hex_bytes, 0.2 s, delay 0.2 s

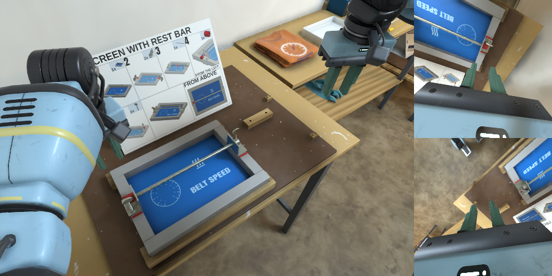R 269 361 433, 0 100 0, -100 0 -9, 28. L -207 431 309, 0 100 0, -74 0 -67, 28. Base. Camera 1532, -1 77 64, 100 2 0

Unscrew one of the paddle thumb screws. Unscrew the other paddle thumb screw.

7F285B8447F47EE9D6BF781380682A7FC80276ABDE800800800
